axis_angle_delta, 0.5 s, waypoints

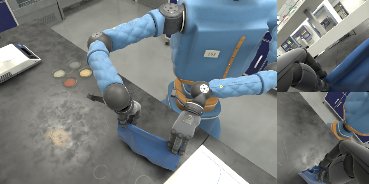R 476 -453 117, 23 -13 -96, -84 48 -27, 0, tips 16 40 124, 24 51 125, 6 50 125, -13 48 121. L 580 -293 110, 43 -26 -87, -75 43 -50, 0, tips 13 -37 125, 23 -47 124, 6 -50 126, -13 -47 121. Camera 870 -415 738, -66 2 -75, 4 100 -1

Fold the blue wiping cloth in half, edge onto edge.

right position: -6.6 3.7 -4.4; rotation: -0.49 -0.87 -0.03 7.7; thumb: 0.6 3.9 -2.1; index: -0.2 -2.1 -1.1; middle: 0.0 -1.4 -0.8; ring: 0.0 0.0 0.0
left position: -6.6 3.8 -4.1; rotation: -0.49 -0.87 0.02 1.2; thumb: 0.9 -4.4 -2.3; index: -0.2 1.9 -1.0; middle: 0.0 1.4 -0.7; ring: 0.0 -0.1 0.0
